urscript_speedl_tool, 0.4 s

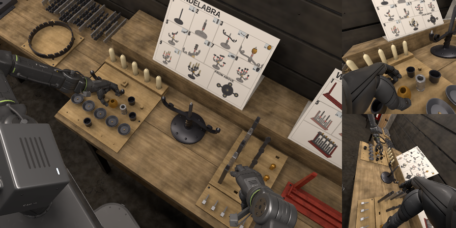R 189 866 220, 0 100 0, -18 0 98, 81, tips 13 -10 103, 18 89 104, 3 89 105, -11 90 102, -24 88 86. L -232 1136 659, 36 88 -30, -64 0 -77, 50, tips 13 -8 104, 20 -71 105, 6 -71 105, -8 -34 55, -18 -33 50. Base. Camera 1190, 1 89 46, 100 -1 0

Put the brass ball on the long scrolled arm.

speedl(in_tool([0.000, 0.000, 0.000, 0.00, 0.00, 0.00]), a=5) # right
rq_move(0) # right
set_thumb([0.000, 0.000, 0.000]) # right
set_index([0.000, 0.000, 0.000]) # right
set_middle([0.000, 0.000, 0.000]) # right
set_ring([0.000, 0.000, 0.000]) # right
set_little([0.000, 0.000, 0.000]) # right
speedl(in_tool([-0.023, -0.001, 0.048, 0.00, 0.00, 0.00]), a=5) # left
rq_move(102) # left
set_thumb([0.000, -0.005, 0.000]) # left
set_index([0.000, 0.004, 0.000]) # left
set_middle([0.000, 0.004, 0.000]) # left
set_ring([0.000, 0.000, 0.000]) # left
set_little([0.000, 0.000, 0.000]) # left
set_base([0.000, 0.000, 0.000])
